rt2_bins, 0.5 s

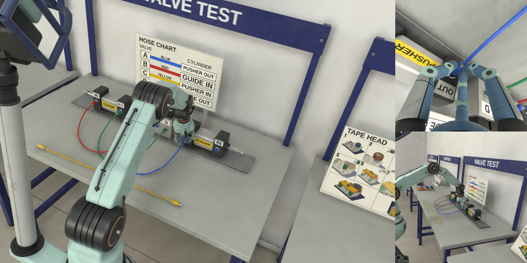R 657 95 71, 27 3 -96, -17 98 -2, 7, tips 0 -16 149, 6 7 146, -6 8 146. Base. Camera -432 -418 1032, 74 31 -60, 46 -88 11

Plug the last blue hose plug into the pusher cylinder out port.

0 133 128 128 128 128 128 244 128 128 128 128 128 128 128 128 128 128 128 128
